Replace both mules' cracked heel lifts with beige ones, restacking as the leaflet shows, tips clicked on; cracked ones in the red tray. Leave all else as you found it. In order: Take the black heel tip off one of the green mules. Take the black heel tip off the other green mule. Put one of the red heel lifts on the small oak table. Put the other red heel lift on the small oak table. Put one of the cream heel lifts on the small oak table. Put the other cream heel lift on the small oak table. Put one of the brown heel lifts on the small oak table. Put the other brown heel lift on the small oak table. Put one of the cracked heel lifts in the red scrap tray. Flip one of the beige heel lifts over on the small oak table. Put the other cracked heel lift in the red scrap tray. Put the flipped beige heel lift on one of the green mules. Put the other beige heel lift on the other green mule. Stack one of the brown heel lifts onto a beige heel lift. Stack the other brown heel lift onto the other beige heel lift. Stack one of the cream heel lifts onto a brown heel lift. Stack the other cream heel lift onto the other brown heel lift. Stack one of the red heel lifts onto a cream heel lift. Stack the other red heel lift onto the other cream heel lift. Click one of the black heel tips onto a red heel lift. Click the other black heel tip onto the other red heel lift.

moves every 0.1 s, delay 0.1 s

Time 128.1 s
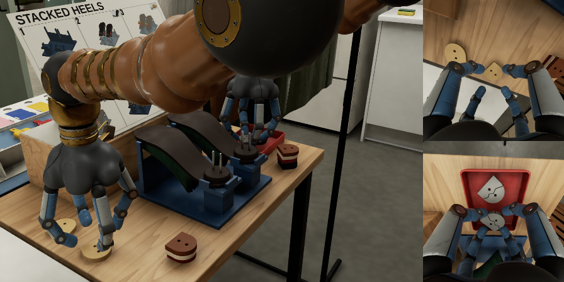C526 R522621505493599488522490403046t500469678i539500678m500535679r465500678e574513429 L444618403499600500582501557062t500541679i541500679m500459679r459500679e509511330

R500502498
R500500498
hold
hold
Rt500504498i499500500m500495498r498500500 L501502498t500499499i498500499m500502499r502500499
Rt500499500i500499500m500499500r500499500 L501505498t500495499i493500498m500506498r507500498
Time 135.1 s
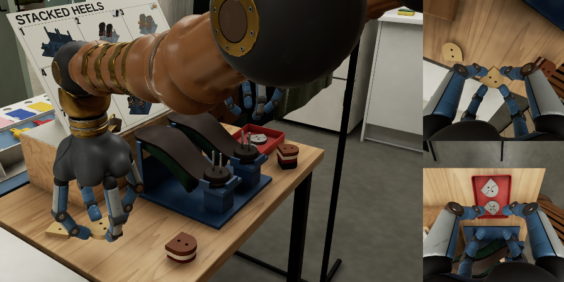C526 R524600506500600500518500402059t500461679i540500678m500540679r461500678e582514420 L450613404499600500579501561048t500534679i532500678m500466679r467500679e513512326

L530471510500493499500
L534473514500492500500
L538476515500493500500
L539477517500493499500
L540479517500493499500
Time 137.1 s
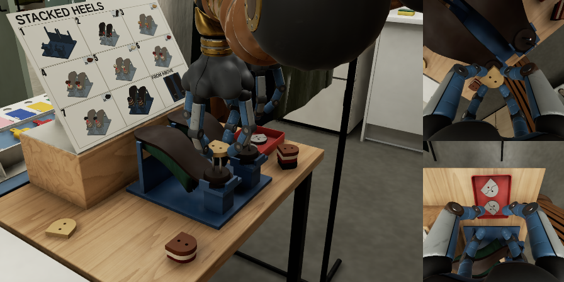C526 R524600506500600500518500402059t500461679i540500678m500540679r461500678e582514420 L500592436500600500557500582048t500534679i532500679m500466679r467500679e519511334

hold
L500499498
hold
hold
hold
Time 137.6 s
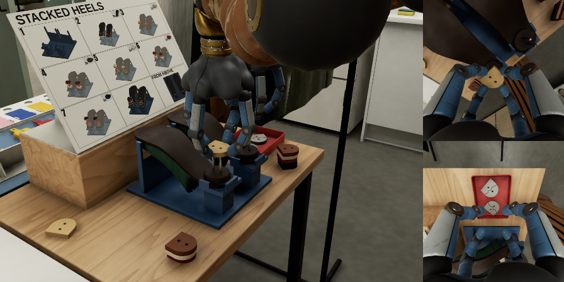C526 R524600506500600500518500402059t500461679i540500678m500540679r461500678e582514420 L500592436500600500557500582048t500534679i532500679m500466679r467500679e519511334

L500500499
L500501498500499500500
L500502498
L500502499
L501502499
L501502499
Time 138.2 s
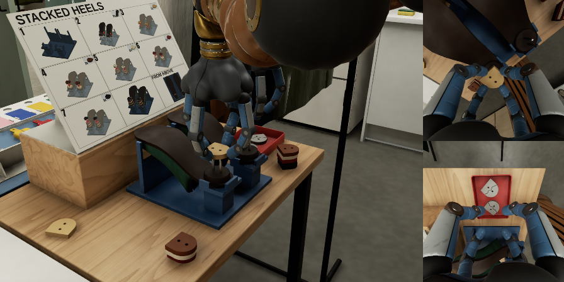C526 R524600506500600500518500402059t500461679i540500678m500540679r461500678e582514420 L500593436500600500556500583048t500534679i532500679m500466679r467500679e519511334

L500503499
L500504499
L500505498
L500505499
L500505499
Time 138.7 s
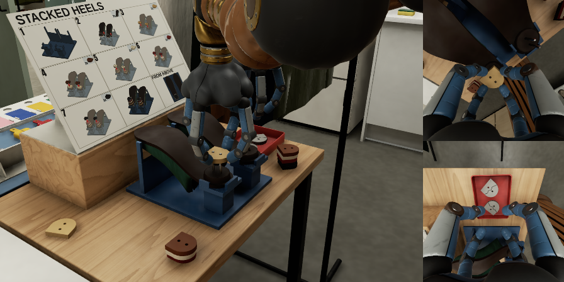C526 R524600506500600500518500402059t500461679i540500678m500540679r461500678e582514420 L500595436500600499556500583048t500534679i532500679m500466679r467500679e519511335

L501504499
L501505498
L500505498
L500504498
L500504499
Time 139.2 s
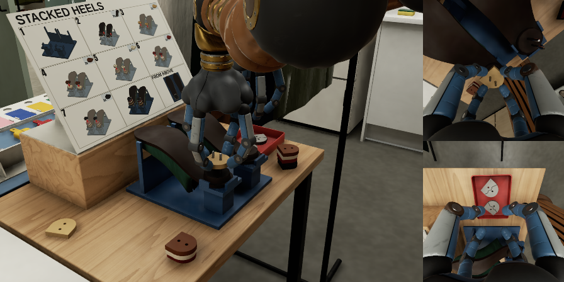C526 R524600506500600500518500402059t500461679i540500678m500540679r461500678e582514420 L500598436500600499556500583048t500534679i532500679m500466679r467500679e519511335

L501505499
L501504499
L500504498
L501504498i497499498
L501503499
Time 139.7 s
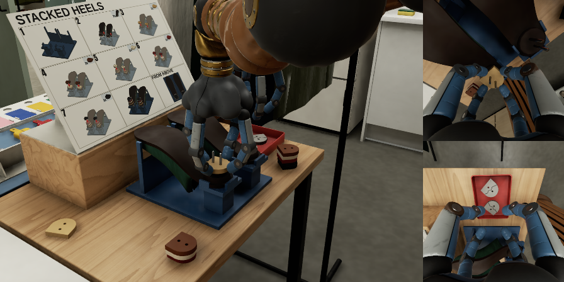C526 R524600506500600500518500402059t500461679i540500678m500540679r461500678e582514420 L500601436500600500556500583048t500533679i532500679m500466679r467500679e519511336

hold
hold
Lt500497499i497500499m500504499r503500499
Lt500499500i499500500m500501500r501500500
Lt500501500i501500500m500499500r499500500
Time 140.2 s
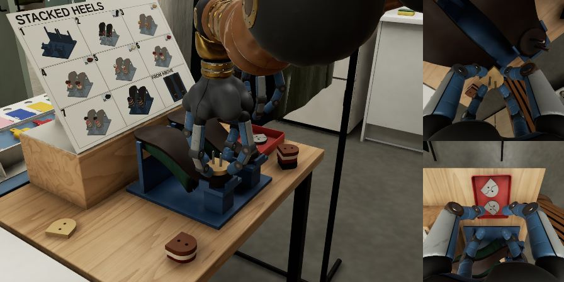C526 R524600506500600500518500402059t500461679i540500678m500540679r461500678e582514420 L500602437500600500556500583048t500533679i532500678m500466679r467500679e518511336

Lt500501500i501500500m500499500r499500500
L500499498t500502500i502500500m500498500r498500500
Lt500503500i503500500m500498500r497500500
Lt500506500i506500500m500495500r494500500
Li506500500
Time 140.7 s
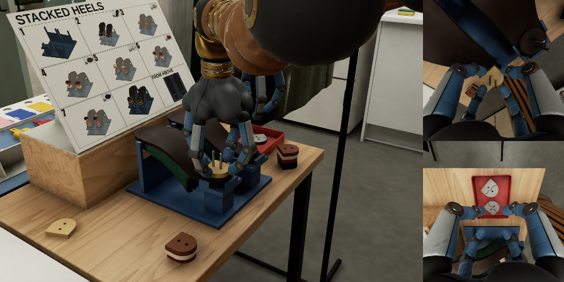C526 R524600506500600500518500402059t500461679i540500678m500540679r461500678e582514420 L500602436500600500556500583054t500537680i535500679m500463679r464500679e519511336

Lt500503499
Li503500500
hold
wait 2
L501496499
L500492499
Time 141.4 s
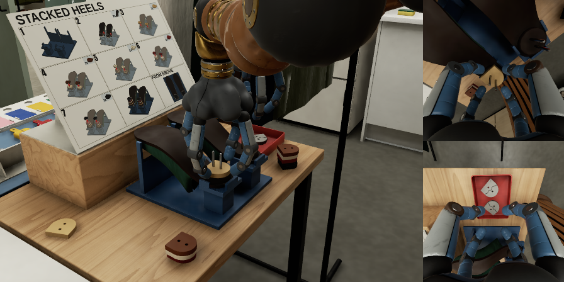C526 R524600506500600500518500402059t500461679i540500678m500540679r461500678e582514420 L500602436500600500556500583062t500541679i541500679m500460679r460500679e519511336

L500487499
L500482498
L500479498
L500479499
L498481498
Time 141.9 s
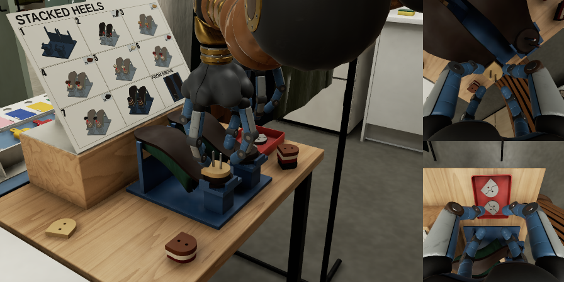C526 R524600506500600500518500402059t500461679i540500678m500540679r461500678e582514420 L500594436500600500556500583062t500541679i541500679m500459679r460500679e519511334

L493485495500499500500
L486490489500496500500
L478495484500493500500
L470498479500491500500
L463499476500489500500
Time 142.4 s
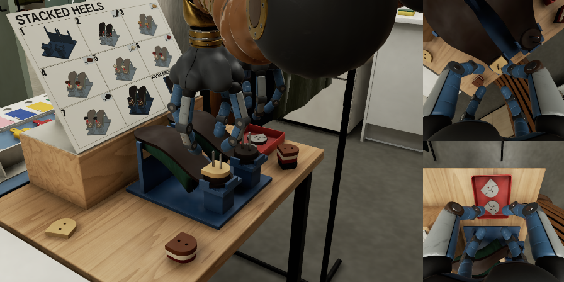C526 R524600506500600500518500402059t500461679i540500678m500540679r461500678e582514420 L492587431500600500550500587062t500541679i541500679m500459679r460500679e519512329

L459499475500488500500
L458500475499488500500
L458501477499488501500
L458504479500488501500
L459507484500487501500
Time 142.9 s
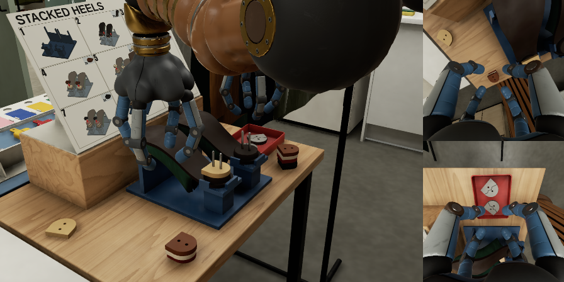C526 R524600505500600500518500402059t500461679i540500678m500540679r461500678e582514420 L472587420500600500531500595062t500541679i541500679m500459679r460500679e517512326

L459510489500486501500
L458514494500485500500
L458516496500485500500
L457516497500485501500
L458517497500485501500
